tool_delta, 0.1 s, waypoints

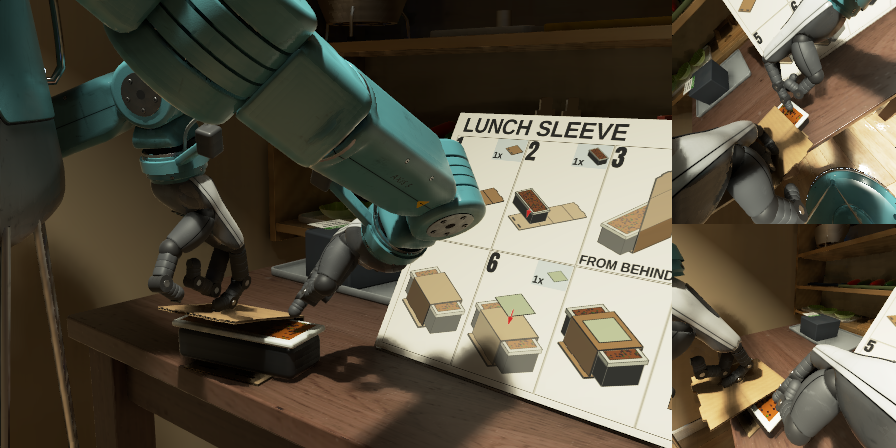R -40 236 758, -64 77 6, 10 0 100, 0, tips 21 44 80, 17 48 125, 6 44 74. L -147 228 729, -24 91 -35, -52 -42 -74, 29, tips 17 -19 106, 16 -83 105, 6 -43 73. Base. Camera 310, 0 19 98, 100 1 0

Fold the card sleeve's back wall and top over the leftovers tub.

R520504503500500500500t500500500i500499500m500500500 L499498510500500500501t500500500i500501501m500500500 B500500500
